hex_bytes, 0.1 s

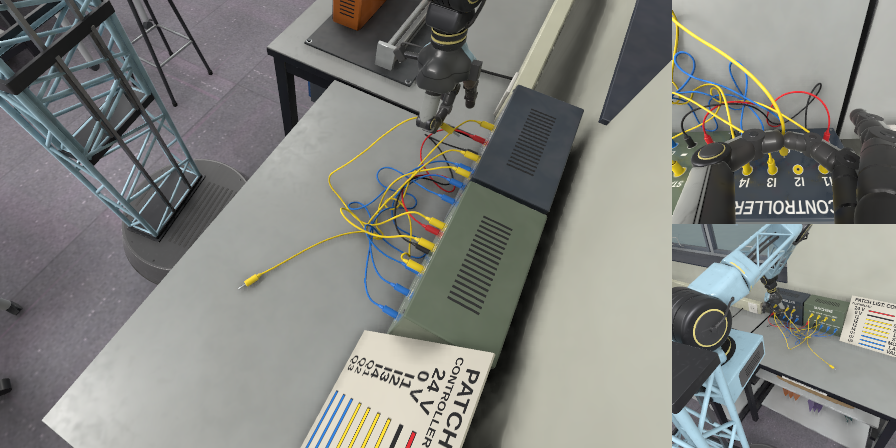R 233 564 546, 16 98 -11, 58 -1 81, 0, tips 0 -12 159, 30 95 176, 0 8 161, -30 94 176. Camera 712, 2 89 46, 100 -3 0

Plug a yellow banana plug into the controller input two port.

7A48288407D27E8737FEF800800800800800800800800800800800800
